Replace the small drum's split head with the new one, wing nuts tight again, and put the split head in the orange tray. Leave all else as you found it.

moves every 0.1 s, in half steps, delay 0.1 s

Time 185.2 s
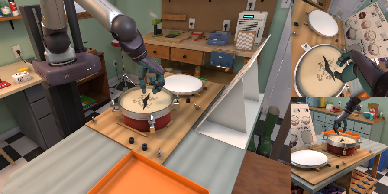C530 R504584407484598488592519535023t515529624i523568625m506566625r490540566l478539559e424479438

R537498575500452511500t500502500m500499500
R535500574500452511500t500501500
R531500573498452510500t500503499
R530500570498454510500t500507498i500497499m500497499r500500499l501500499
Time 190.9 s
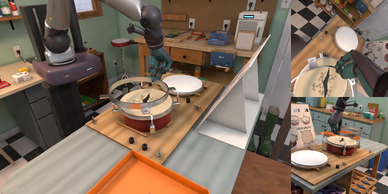C530 R506581422479594472557535575000t514542624i523551625m506553625r490543556l478542551e432481441

R397494403
R397494403498504499500
R396496404m498475483
R396496404e459500479
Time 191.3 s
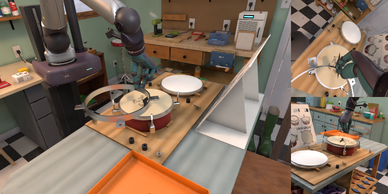C530 R490580405479594473558534573000t514542624i523551625m506553625r490543556l478542551e422479437

R396498404498502499500e461502478
R397504407e466506473
R406526413498504499500e472516463
R415550421e481528451
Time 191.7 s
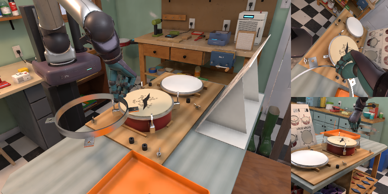C530 R473580389480594473560533573000t514542624i523551625m506553625r490543556l478542551e414479433

R432582434e491542442
R446600448e499550439
R461604463e506550442
R469594475e507546451
